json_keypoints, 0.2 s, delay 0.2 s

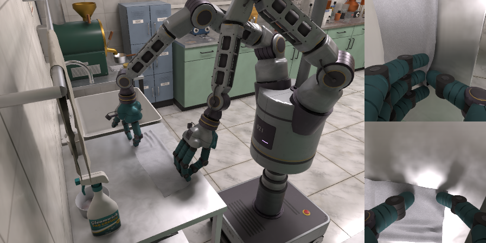R 791 -302 889, 0 -2 -100, 18 -98 2, 42, tips 0 -36 231, 37 161 209, 0 34 234, -37 164 207. L 649 65 902, 42 1 -91, -91 -1 -42, 0, tips 0 16 230, 37 -5 233, 0 -11 235, -37 -3 232. Camera 1034 856 1695, -36 -78 -52, -91 42 0
{"right": {"points": [791.4, -299.1, 1009.3, 785.7, -271.4, 888.6, 797.0, -332.6, 890.0], "thumb": [0.0, -36.4, 231.1], "index": [36.8, 161.1, 209.5], "middle": [0.0, 34.2, 234.2], "ring": [-36.8, 164.3, 206.7]}, "left": {"points": [598.1, 64.8, 1010.7, 639.5, 65.4, 897.7, 657.7, 65.5, 906.1], "thumb": [0.0, 16.3, 230.4], "index": [36.8, -5.3, 232.7], "middle": [0.0, -11.2, 235.3], "ring": [-36.8, -3.0, 232.5]}}

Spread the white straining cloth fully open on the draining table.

{"right": {"points": [791.2, -298.2, 1006.2, 786.5, -275.2, 885.3, 796.3, -329.5, 887.2], "thumb": [0.0, -33.3, 232.1], "index": [36.9, 164.1, 206.5], "middle": [0.0, 30.2, 234.2], "ring": [-36.9, 164.3, 206.8]}, "left": {"points": [598.4, 64.6, 1010.7, 639.8, 65.2, 897.7, 658.0, 65.4, 906.1], "thumb": [0.0, 11.5, 228.0], "index": [36.9, -5.2, 233.2], "middle": [0.0, -4.1, 232.4], "ring": [-36.9, -3.1, 233.3]}}
